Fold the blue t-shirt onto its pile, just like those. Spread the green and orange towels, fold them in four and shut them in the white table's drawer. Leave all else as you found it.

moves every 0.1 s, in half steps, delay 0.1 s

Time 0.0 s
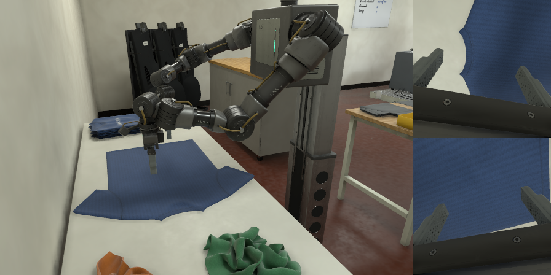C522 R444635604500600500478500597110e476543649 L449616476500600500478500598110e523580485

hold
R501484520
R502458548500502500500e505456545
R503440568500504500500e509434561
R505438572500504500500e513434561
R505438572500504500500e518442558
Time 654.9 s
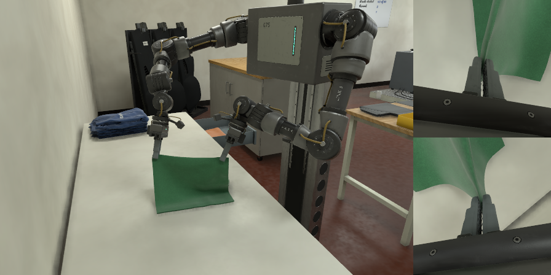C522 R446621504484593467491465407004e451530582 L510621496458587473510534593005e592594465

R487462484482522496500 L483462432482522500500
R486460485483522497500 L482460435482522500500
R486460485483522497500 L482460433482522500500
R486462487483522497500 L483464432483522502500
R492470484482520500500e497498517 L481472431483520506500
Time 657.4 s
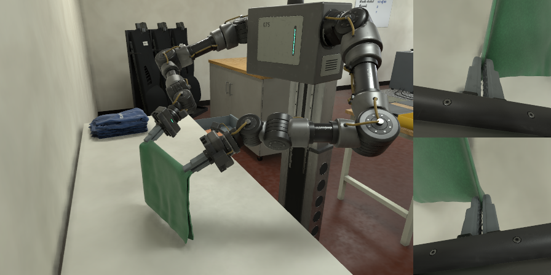C522 R444597484440549437459414472004e454541588 L481598430414547479541587528005e604569425

hold
hold
hold
hold
hold
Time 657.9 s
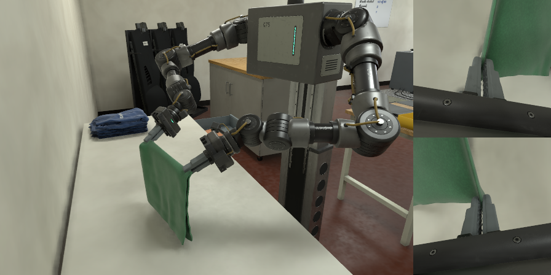C522 R444597484440549437459413471004e454541587 L482598430414547479541587528005e604569425

hold
hold
hold
hold
hold
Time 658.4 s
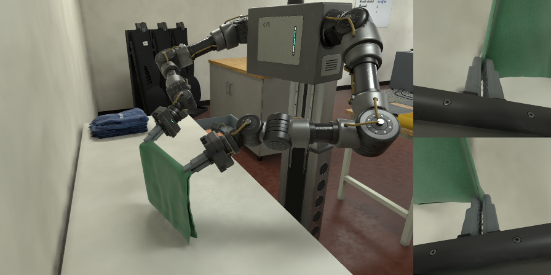C522 R444597484440549437459413471004e454541587 L482598430414547479541587528005e604569425

hold
hold
hold
hold
hold
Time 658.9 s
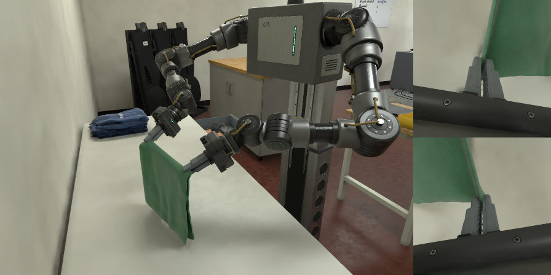C522 R444597484440549437459413471004e454541587 L482598430414547479541587528005e604569425

hold
hold
hold
hold
hold
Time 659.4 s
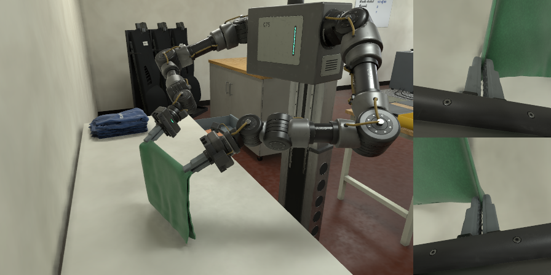C522 R444597484440549437459413471004e454541587 L482598430414547479541587528005e604569425

hold
hold
hold
hold
hold
